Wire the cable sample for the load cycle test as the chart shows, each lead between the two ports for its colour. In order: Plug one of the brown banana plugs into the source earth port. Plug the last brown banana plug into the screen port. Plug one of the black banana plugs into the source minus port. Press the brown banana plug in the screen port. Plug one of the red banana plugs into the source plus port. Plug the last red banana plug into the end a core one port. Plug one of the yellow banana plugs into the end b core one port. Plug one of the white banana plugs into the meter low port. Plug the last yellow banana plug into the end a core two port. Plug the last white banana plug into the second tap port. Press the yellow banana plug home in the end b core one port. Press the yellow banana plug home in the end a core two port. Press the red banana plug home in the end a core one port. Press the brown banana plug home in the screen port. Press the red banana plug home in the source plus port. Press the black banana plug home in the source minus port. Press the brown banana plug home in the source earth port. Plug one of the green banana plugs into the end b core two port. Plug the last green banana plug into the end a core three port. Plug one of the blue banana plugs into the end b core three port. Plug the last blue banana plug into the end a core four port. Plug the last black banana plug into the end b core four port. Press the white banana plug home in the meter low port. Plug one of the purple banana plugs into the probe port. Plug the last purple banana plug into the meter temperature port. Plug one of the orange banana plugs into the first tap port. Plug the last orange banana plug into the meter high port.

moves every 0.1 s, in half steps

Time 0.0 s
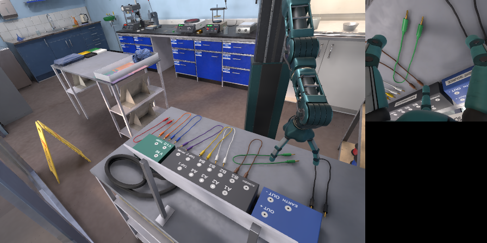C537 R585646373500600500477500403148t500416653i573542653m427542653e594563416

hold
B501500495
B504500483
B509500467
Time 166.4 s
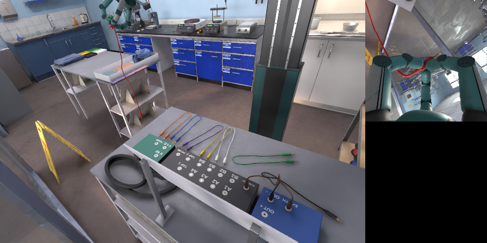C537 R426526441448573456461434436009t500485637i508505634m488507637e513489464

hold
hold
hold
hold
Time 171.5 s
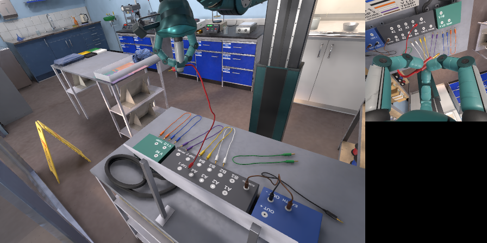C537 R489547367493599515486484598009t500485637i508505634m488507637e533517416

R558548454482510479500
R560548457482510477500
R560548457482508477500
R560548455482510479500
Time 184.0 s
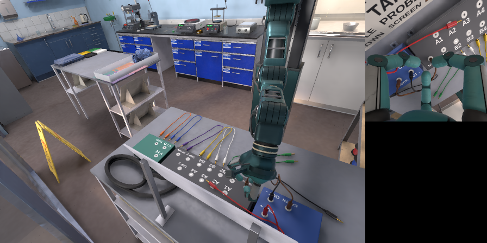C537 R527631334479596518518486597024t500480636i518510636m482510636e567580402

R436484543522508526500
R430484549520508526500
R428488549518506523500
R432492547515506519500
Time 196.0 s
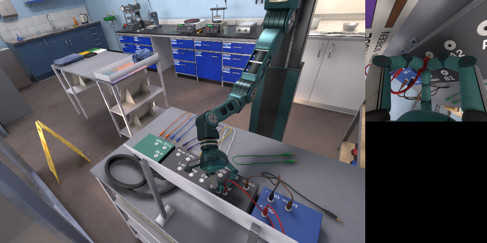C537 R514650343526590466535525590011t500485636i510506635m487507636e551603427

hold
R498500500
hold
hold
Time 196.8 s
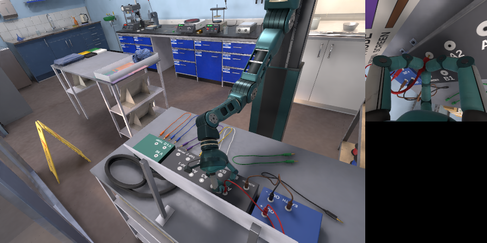C537 R514650343525591466534524591008t500486636i507504633m487507636e551603427

R500506500m507494495
R500508500i498499499m507494495
R500510500t500507495i498499498m509493493
R500512500t500508495i497498498m510492492
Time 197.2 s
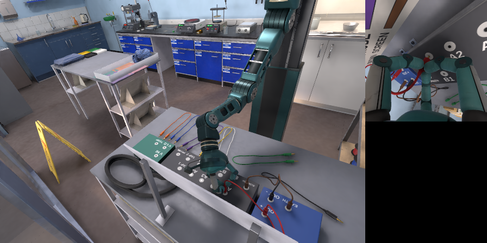C537 R514651343525590466534525591006t500486636i504502631m487507636e551603427

R500514500i497498498m511492492
R500512500t500509494i496498497m512491490
R500512502m513491490
R500514502m512491490
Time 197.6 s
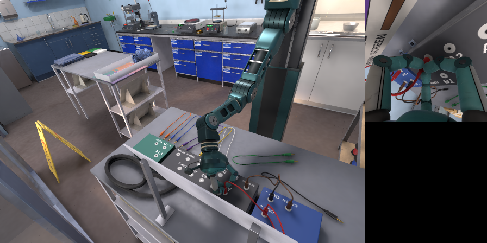C537 R514652343525590466534525591005t500486636i504502631m487507636e551603427

R500516502m512491490
Rm512491491
Ri497498498m512491491
Rm512491491
Rm512491491
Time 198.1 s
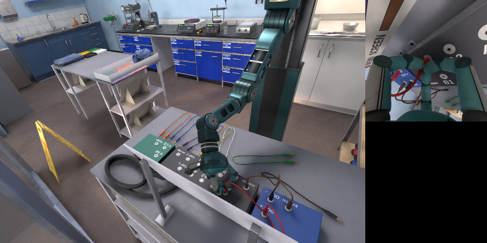C537 R514653343525590465534525590005t500486636i504502630m487507636e551603427

Rm512491491
R500508500m512491491
R500504500m512491491
R500500500i497498499m512491490
R500496500m512491490
R500494500i498498499m512491491
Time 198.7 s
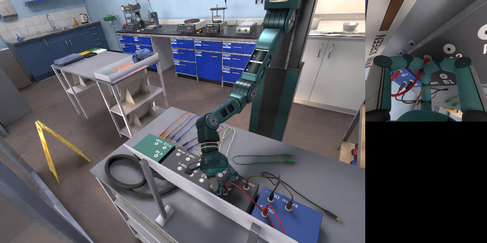C537 R514653343525591466534524591005t500486636i504502631m487507636e551603427

Rt500506496i501500501m508493493
Rm509492492
Rt500507495i500499500m509492492
Rt500506496m507494494
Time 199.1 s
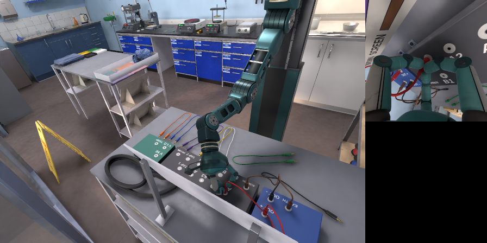C537 R514653343525591466534524591005t500486636i504502631m487507637e551603427

R500498500t500502499m503498498
Rt500499500i501500500m499500500
R498496502t500498500i501501500m499501500
R498494502t500498500i502501500m498501500
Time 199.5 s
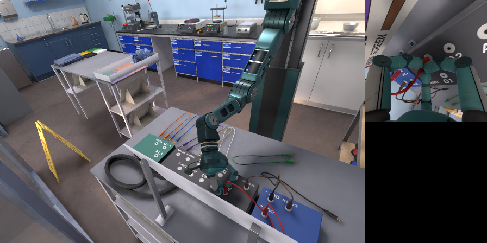C537 R514652343525591466534524591008t500485637i505503631m486508637e551603427

R500494502t500497499i503502500m498501499
Rt500495499i507504501m495503499
Rt500496500i510506503
Ri509505504m498501500
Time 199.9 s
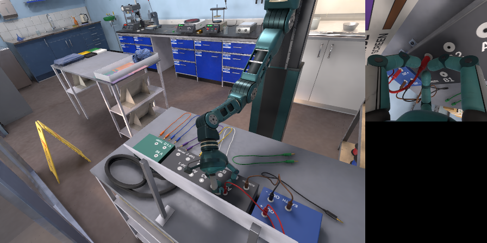C537 R514651343525591466534524591018t500480636i511506632m482510636e551603427

R500500500i506504503
R500492500i504502502e500486500
R500474500e500470500
R500458500i501501501e500458500
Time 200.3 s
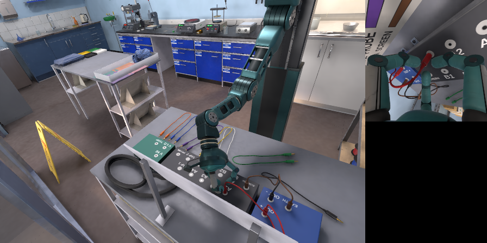C537 R514648343525591466534524591024t500480637i517510636m482510636e551600427

R500450500e500456500
R500448500e500458500
R500454500e500460500
R500460500e500460500
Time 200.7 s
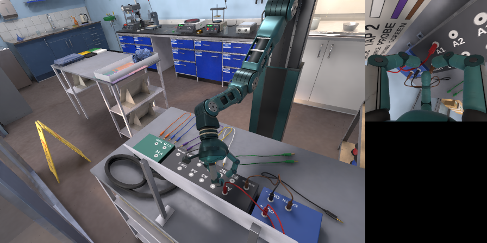C537 R514637343525591466534524591024t500480637i518510636m482510636e551591427

R500468500e500460500
R500484500e500470500
hold
hold
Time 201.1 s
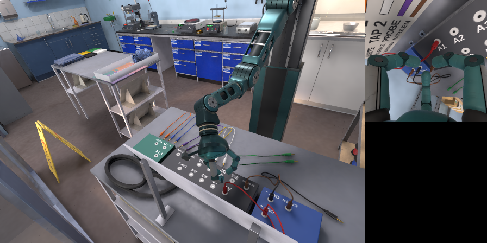C537 R514634343525591466534524591024t500480637i518510636m482510636e551585427

hold
R500498500
hold
R499500508500494504500
R499502516499488510500
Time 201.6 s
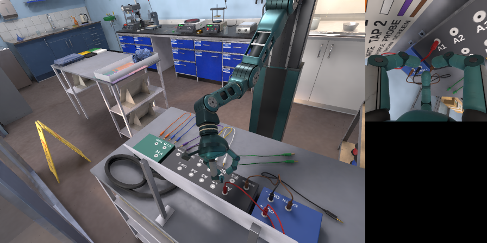C537 R514634344525591466533525591024t500480637i518510636m482510636e551585427

R496502528499480514500
R495504538501474518500
R493506544500470520500
R494508546498470520500
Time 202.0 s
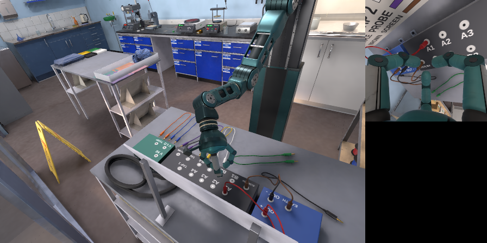C537 R513635351518594470513528595024t500480637i518510636m482510636e551589431

R495508544499470518500
R495512544501470518500
R493512544500470520500
R494514546500470520500
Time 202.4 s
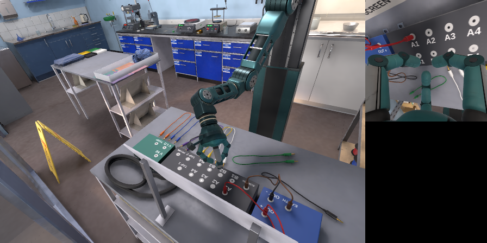C537 R511638361511596473487528595024t500480637i518510636m482510636e552593437

R497514544498470520500
R497516544498470520500
R497516544501472518500
R497516544501472518500
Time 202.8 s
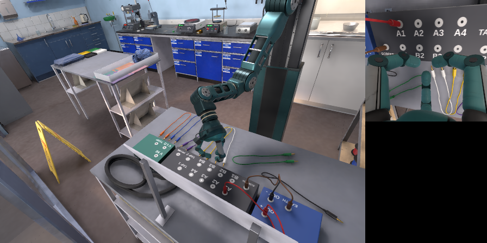C537 R510641371502596473462525589024t500480637i518510636m482510636e554597442

R499518542500470520500
R497520542500470520500
R499520540500470520500
R499520538500470520500
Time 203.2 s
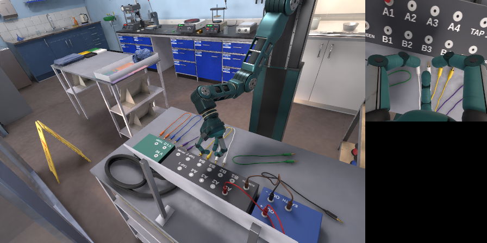C537 R509645380493596473440518578024t500480637i518510636m482510636e557601447

R499522538500470520500
R499522536498472520500
R499522534499472518500
R498520530501472518500
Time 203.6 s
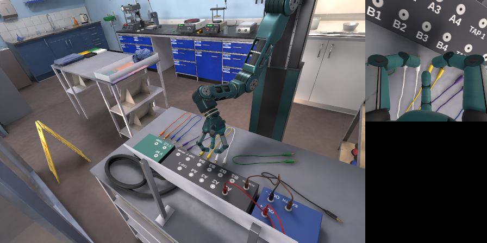C537 R509649386486594470425509565024t500480637i518510636m482510636e560604451

R498520528501472518500
R498522528500472520500
R500522526500472520500
R500520522500470520500
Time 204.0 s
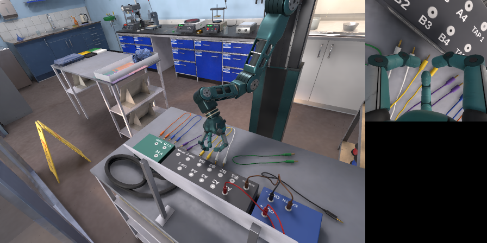C537 R509653392479592466412497548024t500480637i518510636m482510636e562606454

R500522520500470520500
R499522518498470520500
R499520514498472520500
R499520510500472520500
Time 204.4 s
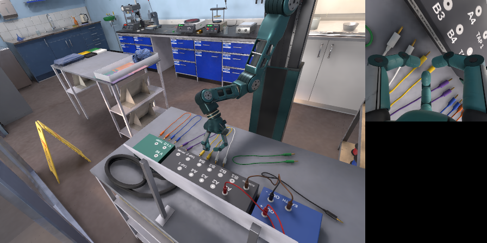C537 R508658396474588460405484527024t500480637i518510636m482510636e565608457

R500518506501478516500
R500516504499486510500
R500510502500492504500
hold
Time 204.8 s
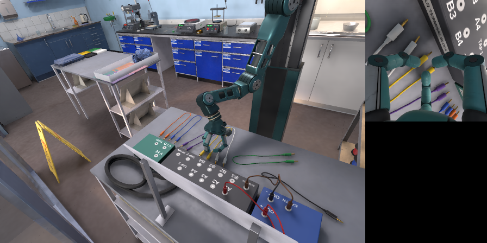C537 R508661398471585455404474512024t500480637i518510636m482510636e566609458

hold
R498514496493502489500
R497528492486500479500
R496528496486500477500
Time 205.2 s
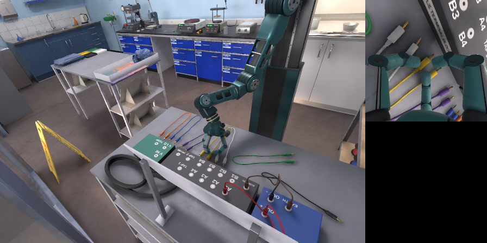C537 R508665397477584451403482514024t500480637i518510636m482510636e562607457

R498518500489500483500
R494510506496500494500
R489504509504500504500
R485502509511500517500
